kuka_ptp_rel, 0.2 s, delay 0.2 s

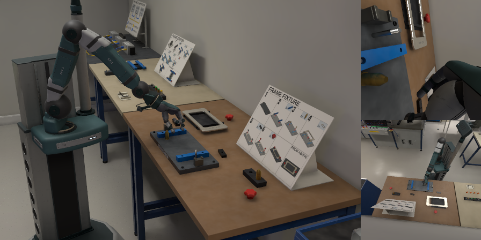R joints -52 12 127 -10 -49, 395 403 86, 58 1 -81, 1 100 1, 19, tips 15 23 124, 15 71 126, 6 44 74. Torso joints 549. Base. Camera 1762 -552 807, -76 54 -38, 58 81 0

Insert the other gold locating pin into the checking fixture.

PTP_REL {A1 2.65, A2 4.96, A3 -8.00, A4 3.17, A5 -0.19}
GRIP(19.0)
